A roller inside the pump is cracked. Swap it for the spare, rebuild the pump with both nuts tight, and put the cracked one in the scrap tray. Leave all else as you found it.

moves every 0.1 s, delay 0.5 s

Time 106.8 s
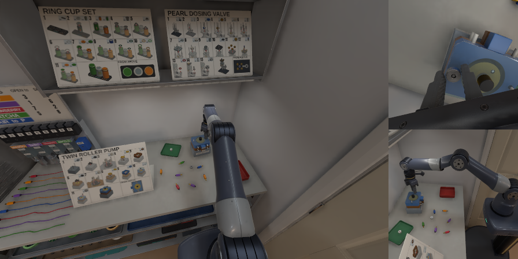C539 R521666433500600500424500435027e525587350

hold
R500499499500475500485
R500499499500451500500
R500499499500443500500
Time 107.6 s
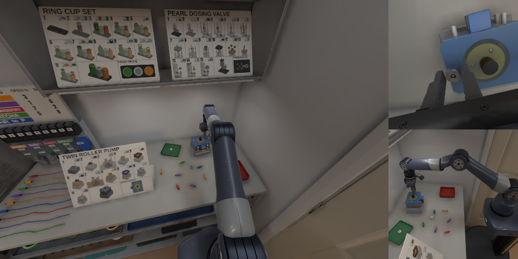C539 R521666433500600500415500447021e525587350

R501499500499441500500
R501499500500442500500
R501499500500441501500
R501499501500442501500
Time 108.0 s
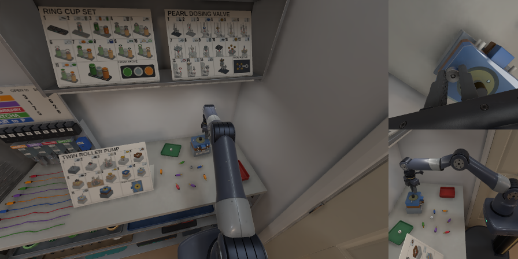C539 R521666433500600500487500401020e525587350

R500499501500442500500
R500499501500442500500
R500499501500441501500
R500499501500442501500
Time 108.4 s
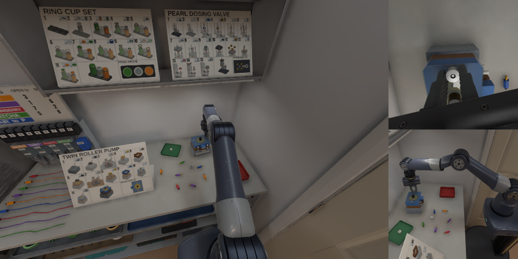C539 R521666432500600500569500428020e525587350

R500499501500442501500
R499499501500441501500
R499499501500442501500
R499499501500441501500
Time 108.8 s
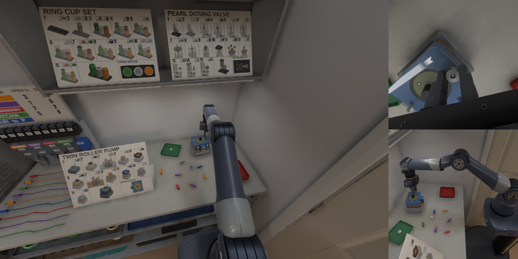C539 R521665432500600500600500508020e525587350

R499499500500441501500
R499499500500441501500
R499499500500442501500
R499499500499442501500
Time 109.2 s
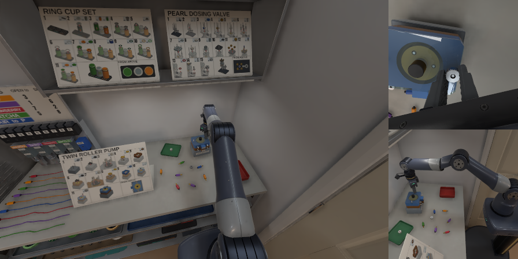C539 R521665432501600499556500583020e525587350

R499499499499441501500
R499499499500441501500
R499499499500446501500
R499499499499466501500
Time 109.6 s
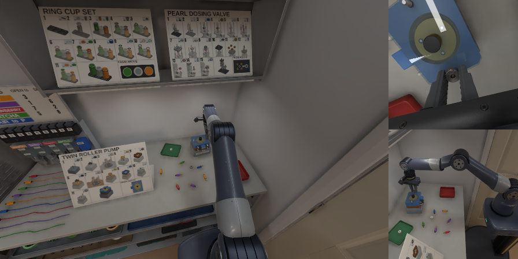C539 R521665433501600500471500596020e525587350

hold
R499499499500498500500
hold
hold
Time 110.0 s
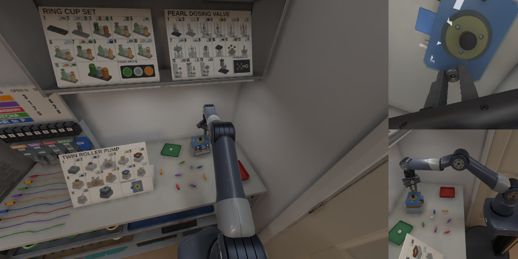C539 R521665433501600501407500538020e525587350

R500499499500524500510
R500499499500548500507
R500499499501556500500
R500499499501555500500
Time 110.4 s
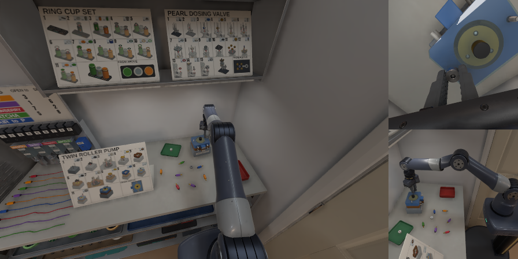C539 R521665433501600500402501519020e525587350

R500499499500555500500
R501499499500555500500
R501499499500556499500
R500499499500556499500
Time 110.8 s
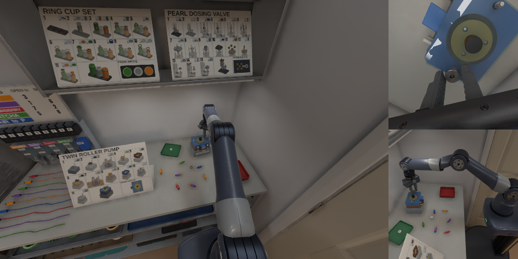C539 R521665433500600500420500560027e525587350

R500500499500555500500
R501499499501555500500
R501499499500555500500
R500499499500554500500
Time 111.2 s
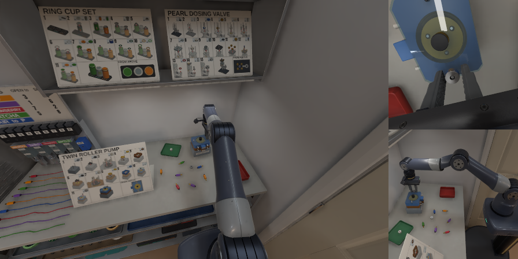C539 R521665433500600500492500600027e525587350

R500500499500556499500
R500499498500555499500
R500499499501555500500
R501499499501555500500
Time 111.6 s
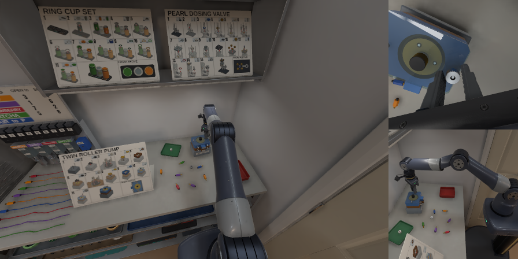C539 R521665433500600500569500572027e525587350

R501499499500556500500
R500499499500551500500
R500499499500532500500
R500499499500512500500
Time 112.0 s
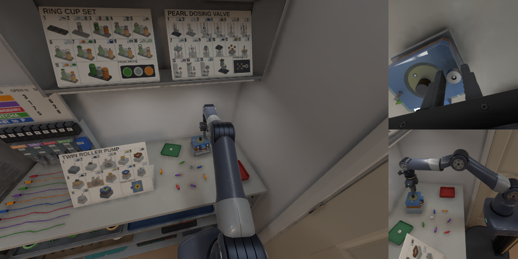C539 R521665433500600500600500496027e525587350

hold
hold
R500499499500476500485
R500499499500452500500
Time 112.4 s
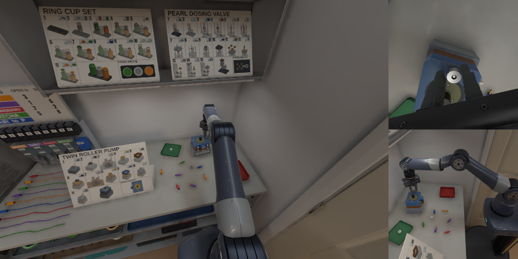C539 R521665433500600500569500428027e525587350

R501499499500445501500
R500499500500445501500
R500499500500445501500
R500498500500445501500
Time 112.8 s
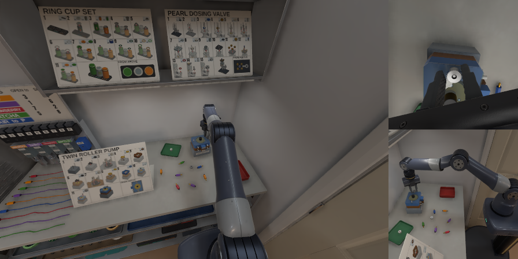C539 R521665433500600500569500428027e525587350

R500498500500444501490
R500498500500444501500
R500498500500445501500
R500498500500444501500
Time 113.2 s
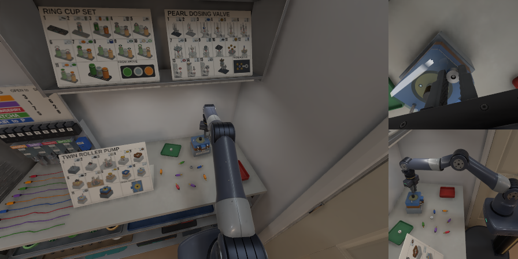C539 R521665433500600500600500502018e525587350

R500498500500444501500
R500498500500444501500
R500498500500445501500
R500498499500445501500
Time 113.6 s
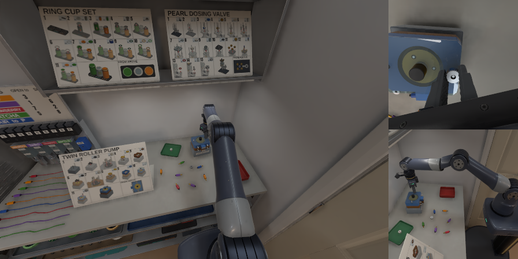C539 R521665433500600500564500576018e525587350

R500498500500444501500
R500498500500444500500
R500499500500444500500
R500499500501449501500
